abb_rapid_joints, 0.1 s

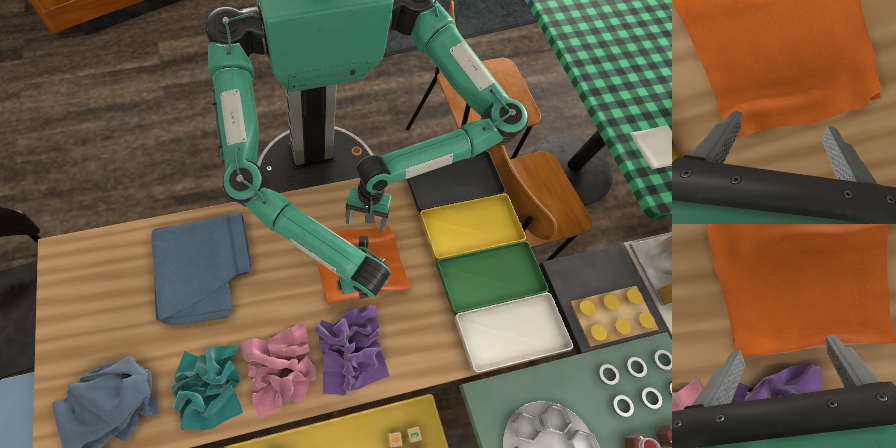R joints 76 7 -77 50 -99 100 -138, 708 -55 102, -24 0 -97, 1 100 -1, 88. L joints 79 24 -92 107 -112 82 56, 543 13 102, 19 -7 -98, -48 -87 -3, 88. Torso joints 644. Base. Camera 1034 -239 1293, -39 13 -91, 25 97 3
T_ROB_R: MoveAbsJ [76.4,7.4,-76.5,49.7,-99.1,100.3,-138.1], vmax, fine, tool0;
T_ROB_R: g_MoveTo 87.9;
T_ROB_L: MoveAbsJ [79.4,23.6,-92.3,106.9,-112.2,81.6,55.8], vmax, fine, tool0;
T_ROB_L: g_MoveTo 87.8;
Set_torso [643.5];
Set_base [0.0,0.0,0.0];

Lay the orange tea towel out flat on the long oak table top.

T_ROB_R: MoveAbsJ [76.6,5.3,-76.7,46.7,-99.0,100.0,-138.9], vmax, fine, tool0;
T_ROB_L: MoveAbsJ [78.7,21.6,-91.7,106.0,-114.4,83.5,65.8], vmax, fine, tool0;
Set_base [-0.1,0.1,0.0];
